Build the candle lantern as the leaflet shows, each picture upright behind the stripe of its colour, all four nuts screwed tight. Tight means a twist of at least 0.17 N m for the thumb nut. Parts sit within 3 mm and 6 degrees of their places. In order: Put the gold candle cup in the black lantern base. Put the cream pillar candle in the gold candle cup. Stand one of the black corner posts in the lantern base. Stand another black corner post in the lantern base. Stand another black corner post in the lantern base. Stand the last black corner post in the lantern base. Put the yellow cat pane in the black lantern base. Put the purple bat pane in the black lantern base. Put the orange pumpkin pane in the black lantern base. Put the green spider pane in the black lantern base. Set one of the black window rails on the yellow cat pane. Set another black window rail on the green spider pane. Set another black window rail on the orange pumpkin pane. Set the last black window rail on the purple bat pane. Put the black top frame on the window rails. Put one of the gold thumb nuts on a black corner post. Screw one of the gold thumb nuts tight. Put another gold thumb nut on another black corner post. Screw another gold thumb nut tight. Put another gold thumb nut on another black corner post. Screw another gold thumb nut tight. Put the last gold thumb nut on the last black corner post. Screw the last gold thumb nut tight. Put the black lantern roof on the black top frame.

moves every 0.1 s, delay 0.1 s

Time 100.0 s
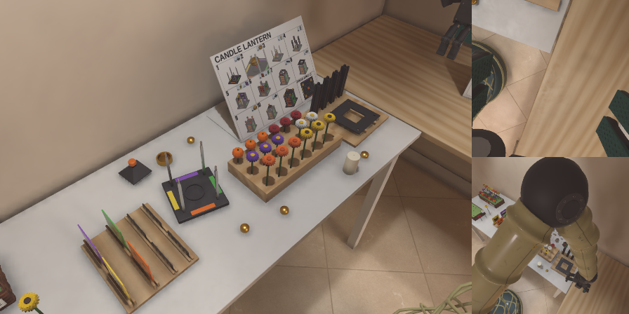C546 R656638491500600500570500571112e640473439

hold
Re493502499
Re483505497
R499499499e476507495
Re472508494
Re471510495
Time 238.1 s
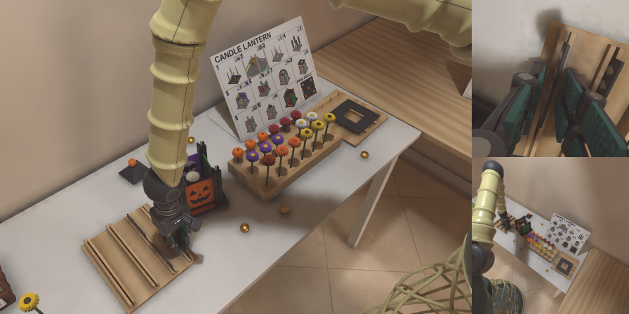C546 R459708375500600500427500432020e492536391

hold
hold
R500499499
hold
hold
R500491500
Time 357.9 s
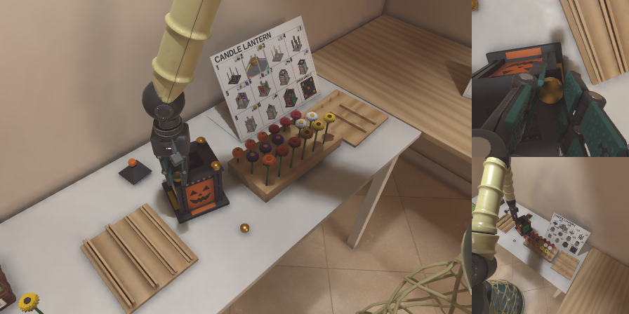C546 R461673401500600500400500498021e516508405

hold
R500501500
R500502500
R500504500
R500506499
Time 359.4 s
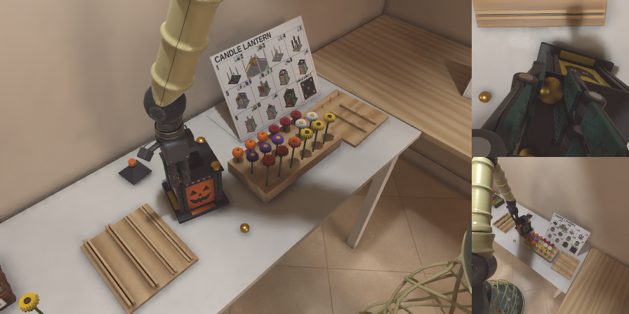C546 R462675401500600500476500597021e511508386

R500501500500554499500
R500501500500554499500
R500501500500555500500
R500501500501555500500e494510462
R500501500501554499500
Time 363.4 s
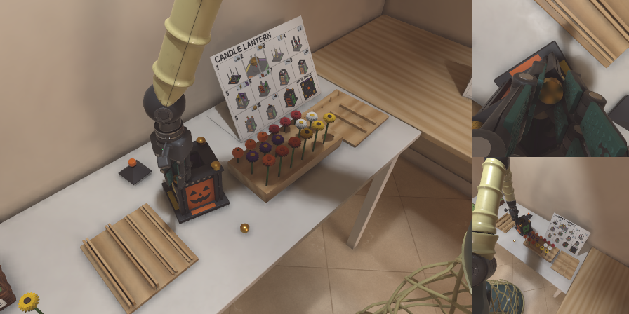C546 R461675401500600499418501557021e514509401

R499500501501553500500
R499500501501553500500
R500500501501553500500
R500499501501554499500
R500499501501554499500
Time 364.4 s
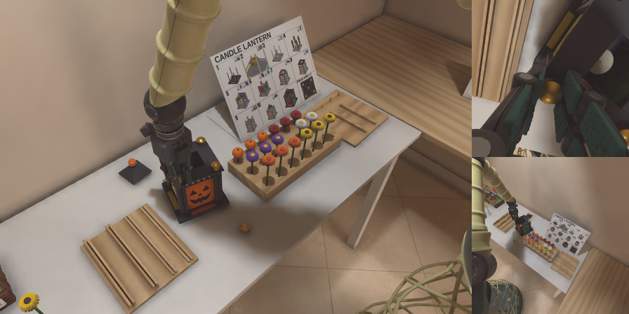C546 R461675401500600499584501554021e509511370

R500500501501553499500
R499500501501553499500
R500500501501552499500e497514461
R500500501501552500500
R500500501501552500500
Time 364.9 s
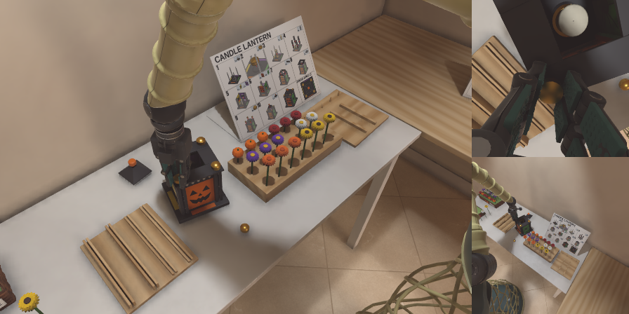C546 R461675401500600499592500460021e507517353

R500499500501551499500e498518465
R500499500501535499500
hold
R500499500500502500500
R499499500
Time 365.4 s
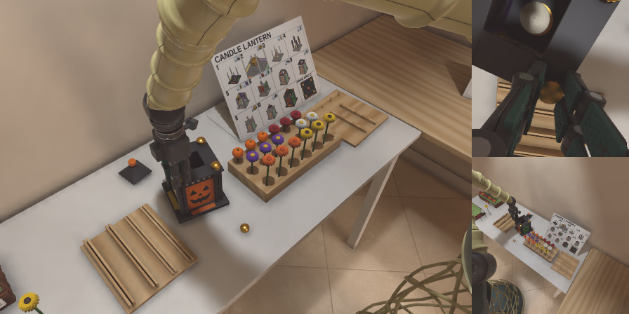C546 R461675401500600500560500420021e507522344

R499499500500499500514
R500499500500482500511
R500500500500461500500e501490519
R500500501500451500500
R501500500500449500500
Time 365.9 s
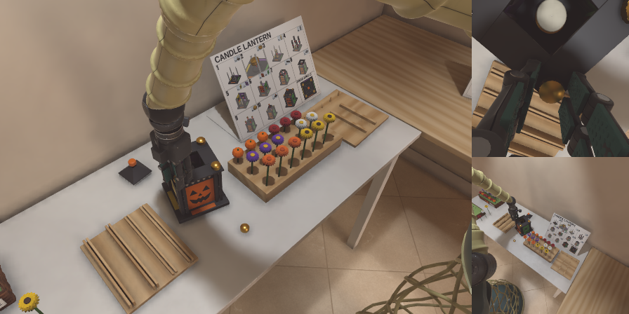C546 R461675401500600500591500458032e507518351

R500499500500449500500
R500499500500449500500
R500499500500448500500
R500499500499448500500e503491530
R501500500499449500500
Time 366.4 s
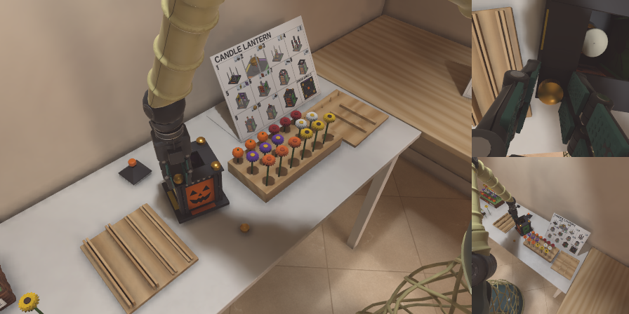C546 R461675401500600500586500552032e508511368

R500500500500449500500
R500500500500449500500
R500500500500449500500
R500500500500449500500
R500499499500449500500
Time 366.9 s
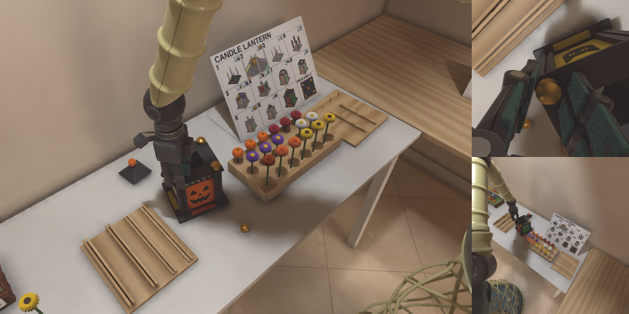C546 R461675401500600500505500600032e510509384

R500499499500449500500
R500499499500449500500
R500500500500449500500
R500500500500449500500
R501500499500449500500
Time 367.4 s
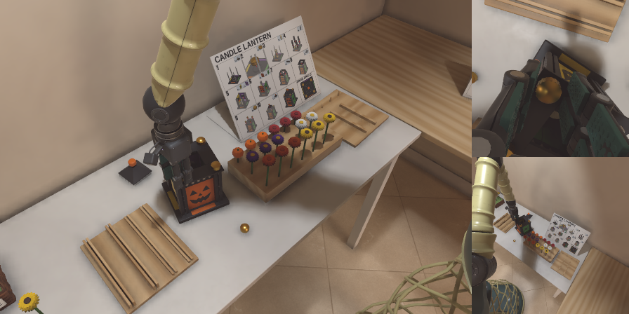C546 R461675401500600500419500559032e513509399

R501500499500449500500
R500500500500449500500
R500499500499452500479
R500499500499484500500
R501500499500525500500e495497483
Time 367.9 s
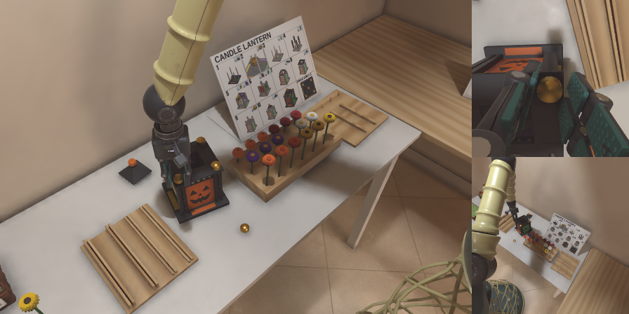C546 R461675402500600499401500487022e517511412

R500500499501547500500
R499500499501553500500
R499500500500553500500
R500500500500553500500
R500500500500552500500
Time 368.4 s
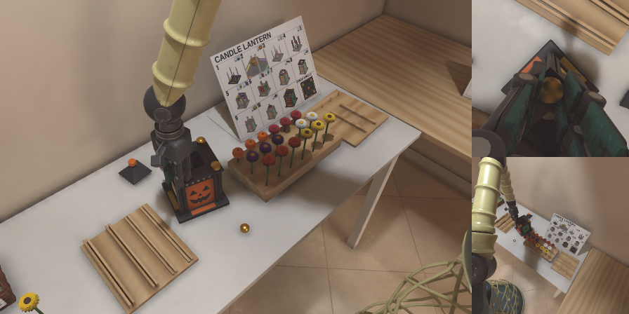C546 R462675401500600500431500572021e513509397

R499500500501552500500
R499500500501552499500
R499500500500552500500e494502468
R500500500500552500500
R500500500501553500500
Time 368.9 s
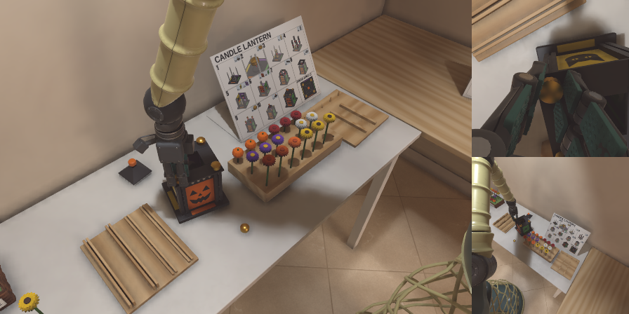C546 R462675401500600499521501598021e510509382

R499500500501552500500
R499499500501552500500
R499499500501551499500
R499499501501551499500
R500499501501551500500
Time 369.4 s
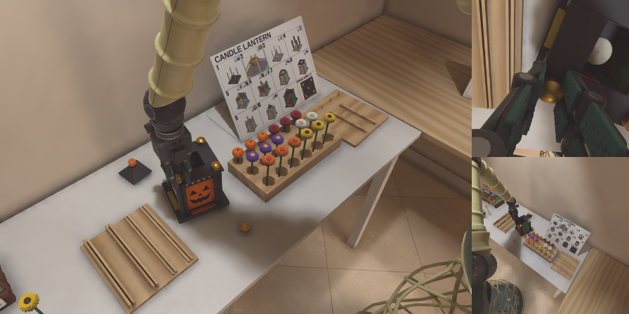C546 R461675401500600499593500536021e508512366

R500500501501552500500
R500500501501552500500
R500499501501551500500
R500500501501551499500e498516464
R500500501501549499514
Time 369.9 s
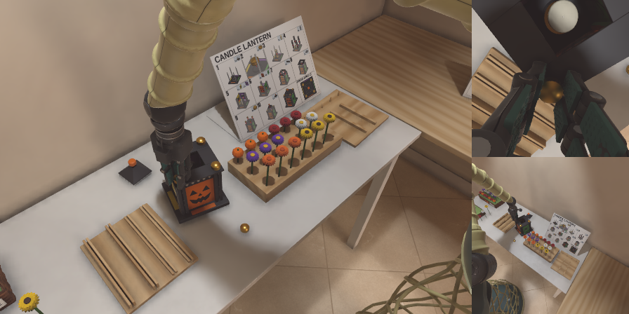C546 R461675401500600499582500442021e507519349

R500500501501517500512
R500500501501475500500e500496509
R501500501500453500500
R500500499500448500500
R500499498500448500500
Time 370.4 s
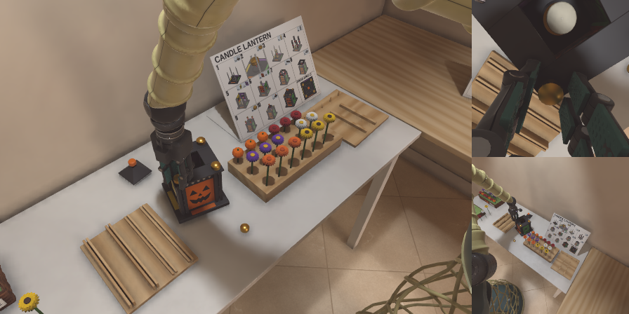C546 R461675401500600500597500476033e507516355

R500499498500449500500
R501500500500449500500e503491528
R500500501500449500500
R500500500500448500500
R500499500500448500500
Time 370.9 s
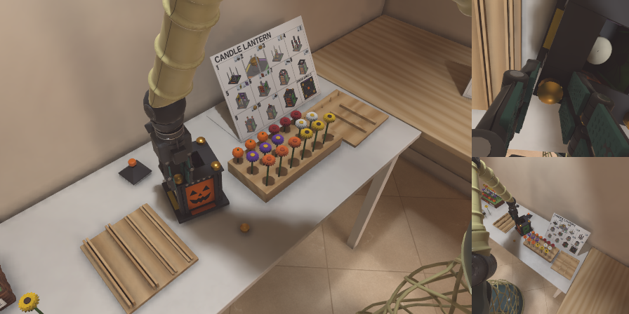C546 R461675401500600500574500567033e509511371

R501500500500449500500
R500499500500449500500
R500499500500449500500
R500499500500449500500
R500499499500449500500
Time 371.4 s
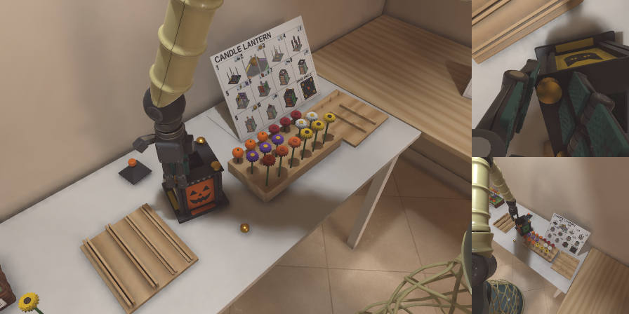C546 R461675401500600500485500599033e511509387

R500499500500449500500
R500500500500449500500
R500500499500449500500
R500500499500449500500
R500500500500449500500e506503526
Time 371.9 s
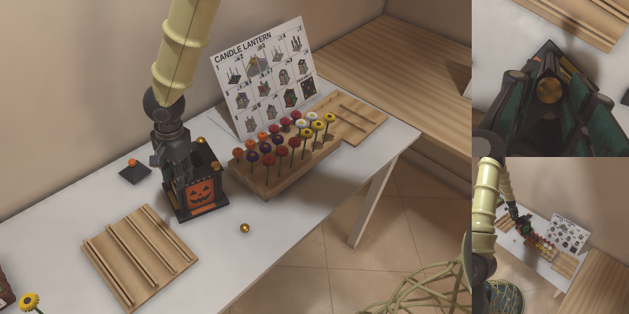C546 R461675401500600500409500543033e514509401

R500500500500449500500
R501500500499450500500
R501500500499466500500
R500500500500487500500
hold
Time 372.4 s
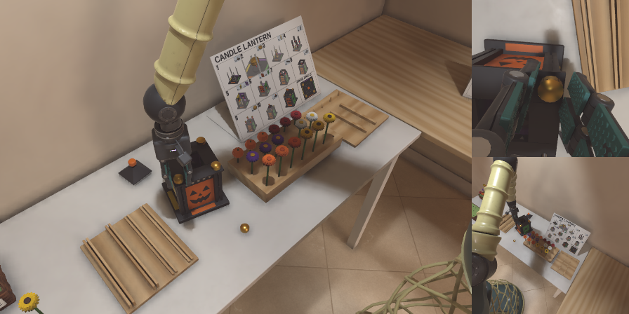C546 R461675402500600500403500474033e517511413

R500499498
hold
hold
hold
R501500500
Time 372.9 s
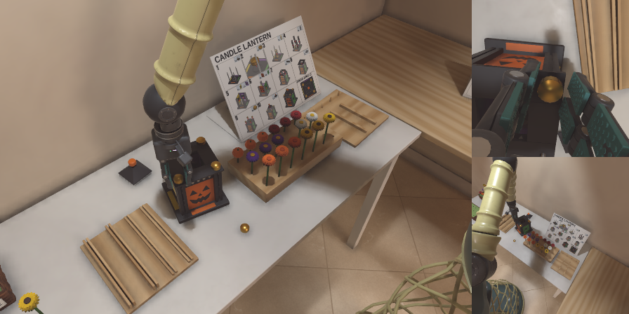C546 R461675402500600500403500475033e517511413

hold
hold
hold
hold
R500500500500522500479
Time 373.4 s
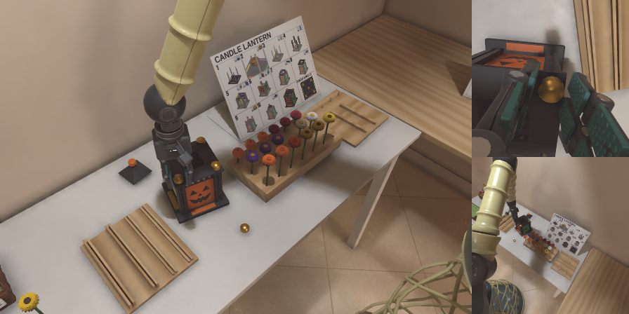C546 R461675402500600500403500475033e517511413

R500500500500544500500
R500499499500551500500
R500499499500551500500
R500499500500552500500
R500499501501552500500e492498467
